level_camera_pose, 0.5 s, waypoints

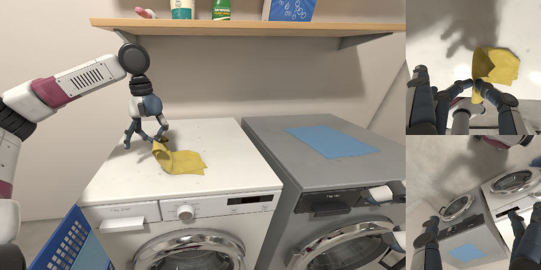R 281 157 65, 5 99 16, -95 0 32, 126, tips 0 -76 145, 23 103 129, 0 74 147, -23 103 129. L -160 250 434, 6 100 1, 99 -6 13, 0, tips 0 11 144, 23 -89 140, 0 -7 144, -23 -78 145. Camera 1208, 0 48 88, 100 0 0
R570539266505599516405500532126t500500500i500500500m500500500r500500500 L460563359506600501599494513000t500500500i500500500m500500500r500500500

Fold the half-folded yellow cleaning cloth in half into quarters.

L471540361511599502598489513000t500494498m500508497
